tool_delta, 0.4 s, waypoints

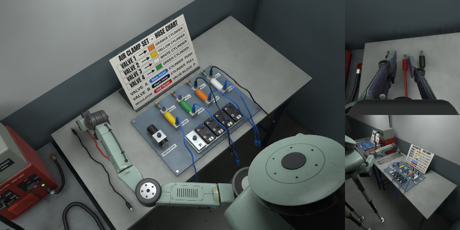R -486 1327 716, -52 77 37, 76 22 61, 25. Base. Camera 2236, -4 87 49, 100 5 0

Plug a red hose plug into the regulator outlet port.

R479508526501501499500 B500500500
